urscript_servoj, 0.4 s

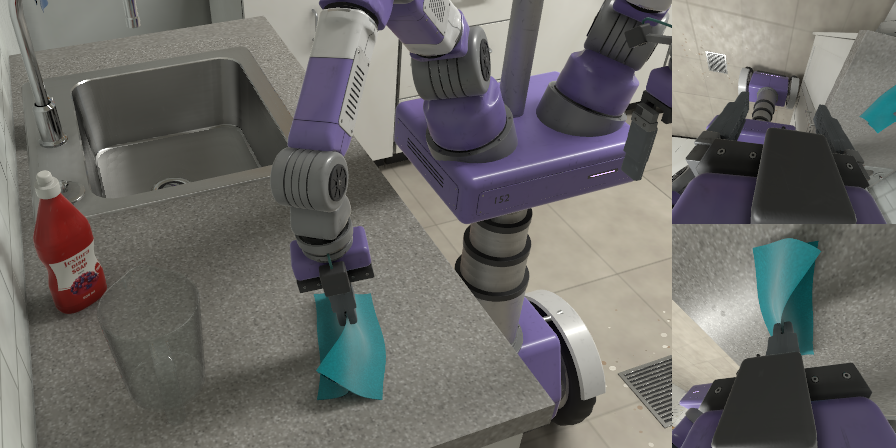R joints 37 23 -9 92 -1 57 -30, 359 -490 63, 5 18 -98, -26 -95 -19, 2. L joints -46 37 -10 76 -10 80 40, 422 -80 246, 0 0 -100, 0 -100 0, 94. Torso joints 242. Camera 990 -741 764, -73 27 -63, 36 93 -1
servoj([0.6521, 0.4087, -0.1606, 1.5976, -0.0209, 0.9873, -0.5296]) # right
rq_move(249) # right
servoj([-0.8017, 0.6477, -0.1743, 1.3183, -0.1738, 1.4008, 0.6993]) # left
rq_move(0) # left
set_torso([0.242])

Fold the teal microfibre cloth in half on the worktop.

servoj([0.6157, 0.3533, -0.1655, 1.5762, -0.0465, 1.0610, -0.4915]) # right
rq_move(255) # right
servoj([-0.8017, 0.6493, -0.1743, 1.3165, -0.1739, 1.4014, 0.6994]) # left
